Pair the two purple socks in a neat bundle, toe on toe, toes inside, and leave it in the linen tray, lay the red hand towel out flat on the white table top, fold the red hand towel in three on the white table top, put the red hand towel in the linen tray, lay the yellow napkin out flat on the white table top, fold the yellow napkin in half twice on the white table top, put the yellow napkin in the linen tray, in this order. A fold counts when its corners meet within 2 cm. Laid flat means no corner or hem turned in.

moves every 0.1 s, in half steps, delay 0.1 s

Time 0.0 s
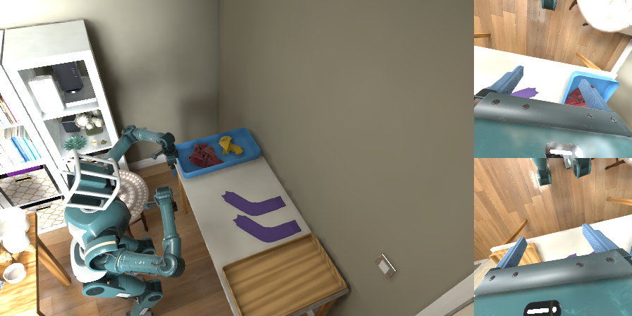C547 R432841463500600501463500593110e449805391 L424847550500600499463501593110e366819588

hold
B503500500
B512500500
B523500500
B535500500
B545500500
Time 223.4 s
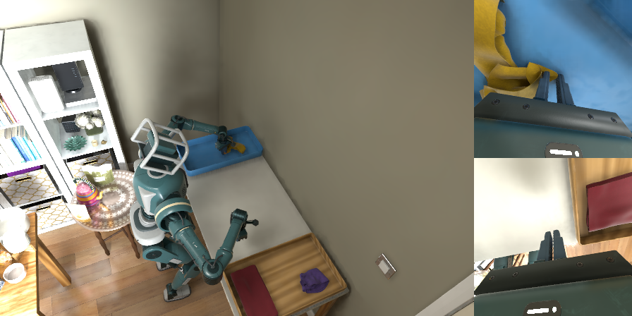C547 R518887465500600499540499408004e488831397 L494922653507599507428510431013e420843640

L494506498503500497496
L493506496503500497500
L494506498503500497497
L494506498
L493508496503500500500
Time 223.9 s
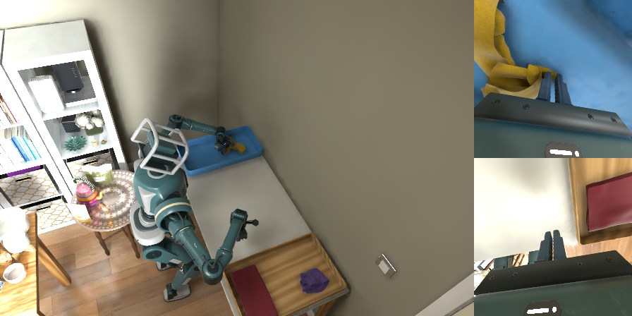C547 R518887465500600499540499408004e488831397 L494921653511599510429515431009e417843641

L494510498
L496510499500500500497
L496510499499500502505
L496510499499500502495
hold
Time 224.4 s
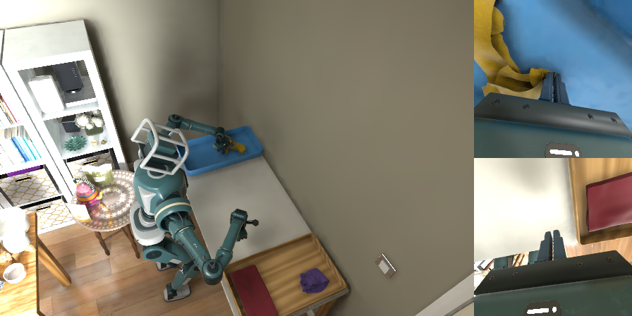C547 R518887465500600499540499408004e488831397 L493922652512599511429516432004e416842641

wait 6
L500502500
L502498501
L502492501
L504484501
L503478500
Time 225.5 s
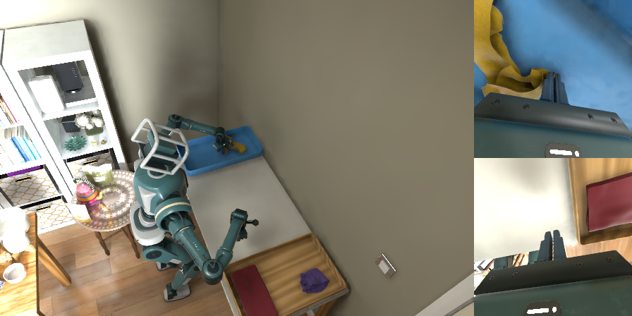C547 R518887465500600499540499408004e488831397 L493921652512599511429516432002e416842642

L502474501
L503470503
L505464504499500502500
L504456501497500503500
L504448501497500503500
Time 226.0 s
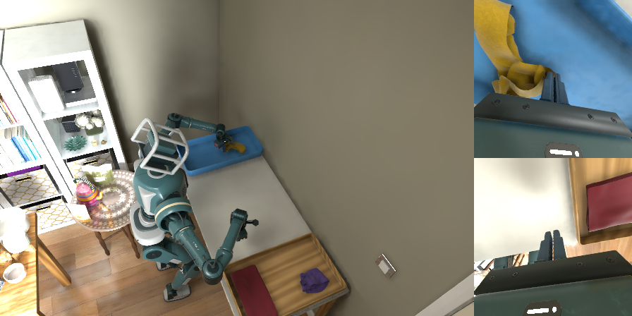C547 R518887465500600499540499408004e488831397 L494914653512599510429516432002e415840642

L506442502497500503500
L505440504497500503500
L505442504496500505500
L506444502
L504450501497500503500
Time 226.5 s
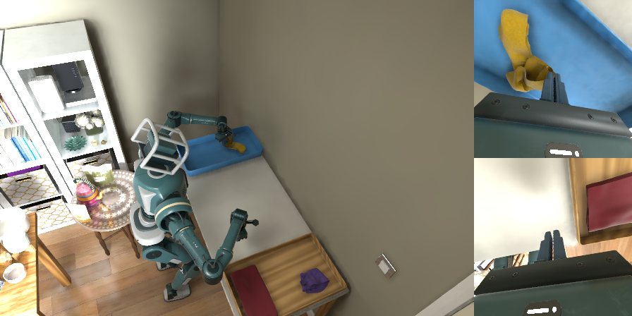C547 R518887465500600499540499408004e488831397 L495899653509599508428512431002e416836642

L502458501497500503500
L503468503
L502478501499500502500
hold
hold
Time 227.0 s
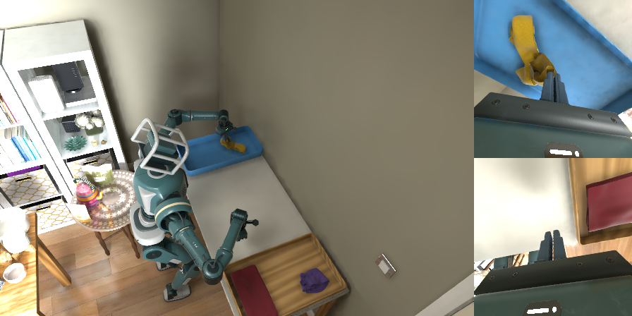C547 R518887465500600499540499408004e488831397 L496889654507600506428509431002e418833642

hold
hold
hold
L501502498
hold
hold
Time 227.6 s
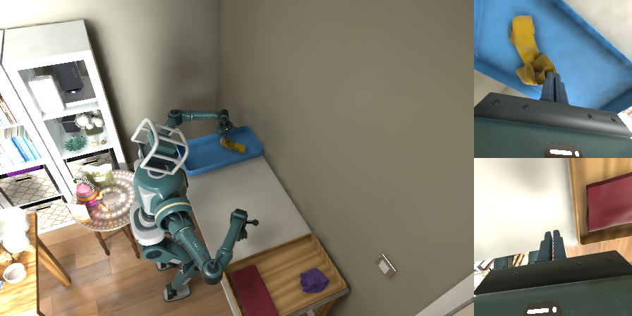C547 R518887465500600499540499408004e488831397 L496889654507600506428509431002e418832642

hold
L502492501
L502484501
L504472501501500498500
L504462501
Re501500498 L506448502501500496500e502476501
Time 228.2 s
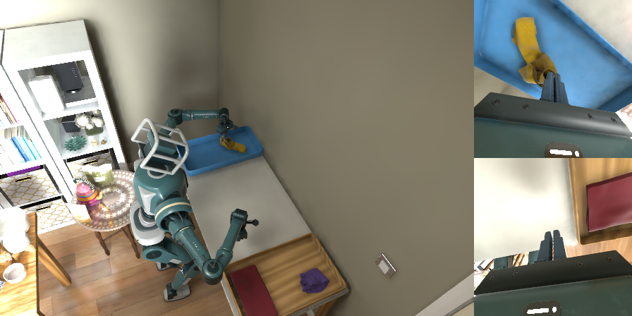C547 R518887465500600499540499408004e488831397 L496884654507600506428510431002e418832642

L510440503501500496500
L510432503502500494500
L510428503502500494500
L509424505502498494500
L510422506502500494500
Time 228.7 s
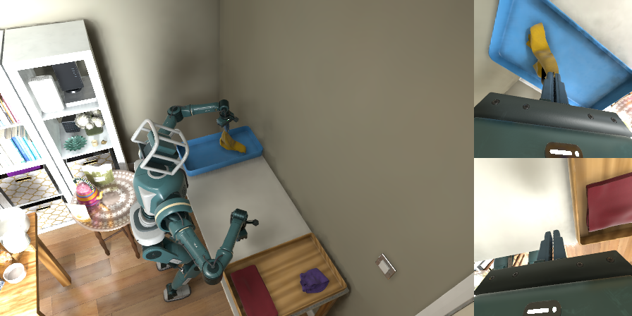C547 R518887465500600499540499408004e488831397 L499867655512599508429514431002e419826642

L510422503504500493500
L510422503504500493500
L509426502504500493500
L507430504504500493500
L506434502505498491500
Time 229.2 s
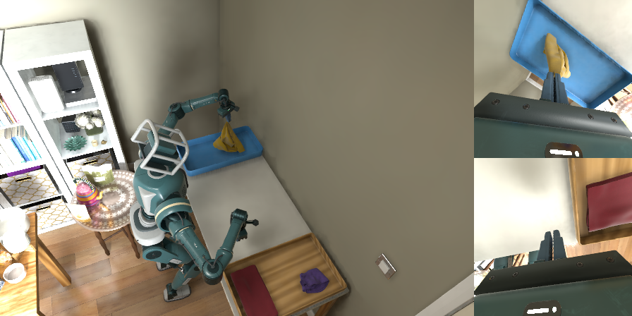C547 R518887465500600499539499408004e488831397 L501847656519598511430521431002e422819641

L506436500506498490500
L506434500506500487500
L507434498506500487500
L508436496507498485500
L510434495507498482500
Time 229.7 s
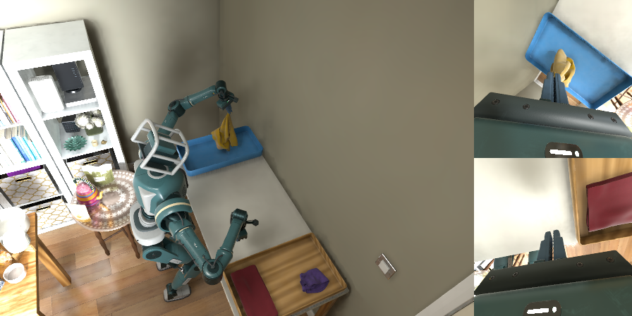C547 R518887465500600499540499408004e488831397 L503829656529594516434531432002e423813639

L510434495507498482500
L510434495507498482500
L511434493507498480500
L509436492507496480500e491478495
L508436491507496480500
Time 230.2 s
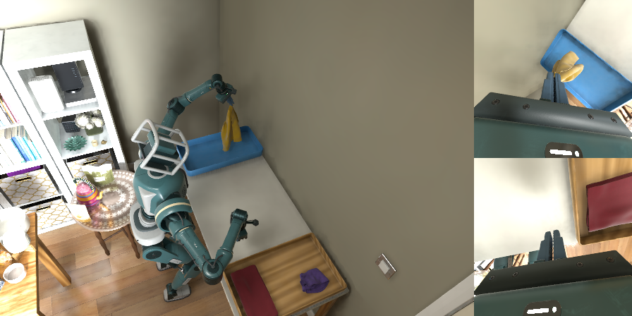C547 R518887465500600499540499408004e488831397 L506812654544587522442546433002e422808638

L506436490506496481500
L508440488506496481500
L508444488504498483500
L507440485503498481500
L508438481501496480500
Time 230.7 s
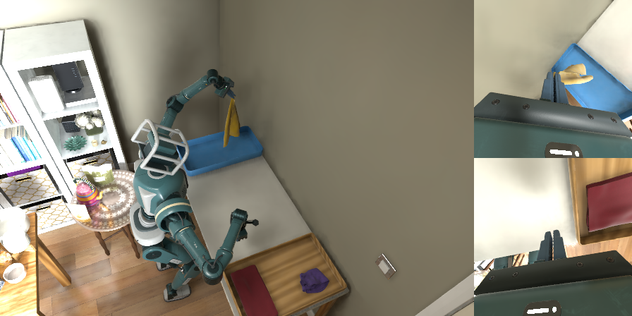C547 R518887465500600499540499408004e488831397 L508796651557577527453558434002e421803637

L509438477501496480500
L512436471500496482500
L514436468500494482500
L515440463498494480500
L515448460498496480500
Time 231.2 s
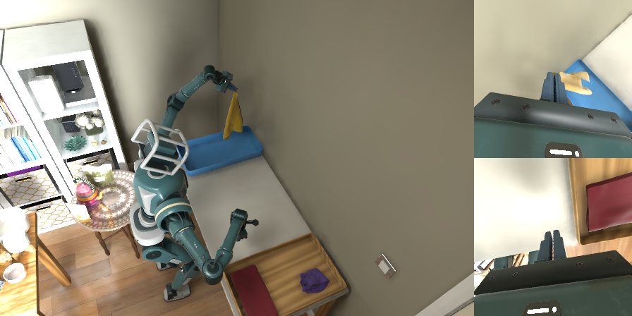C547 R518887465500600499539499408004e488831397 L511779644568566530466565432002e423798634

L516456459497496482500
L518468457496498486500
L519478456493498489500
L519488450492500491500
L519496443492500491500
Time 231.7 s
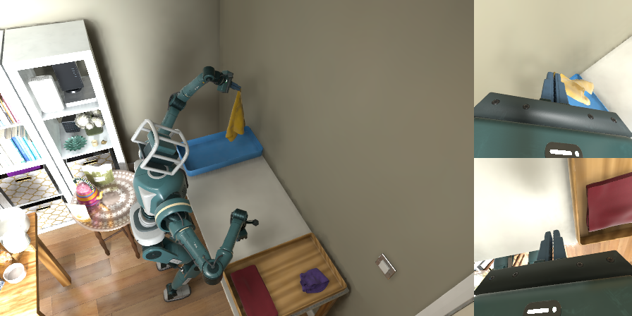C547 R518887465500600499540499408004e488831397 L515770632576558529477566428002e427794630

L523500433491500492500
L528500424488502492500
L527500418488502492500
L527502418490502494500
L527502418491502495500e524486478
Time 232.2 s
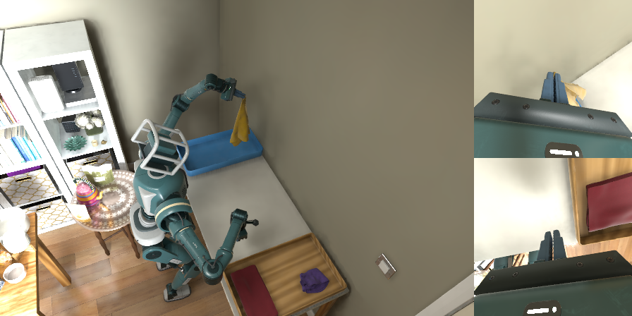C547 R518887465500600499540499408004e488831397 L522770613580555523481561423002e432793627

L526502423491502495500
L520500430491502495500
L516500440493502496500
L512500458494502498500
L508500472
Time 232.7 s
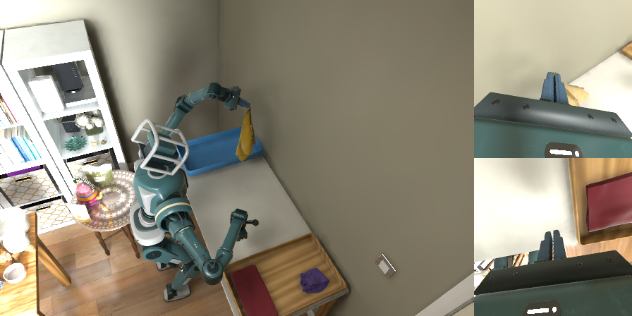C547 R518887465500600499540499408004e488831397 L528770595583553518482556419002e438790621

L503500487
L501498496498500499500
hold
hold
hold
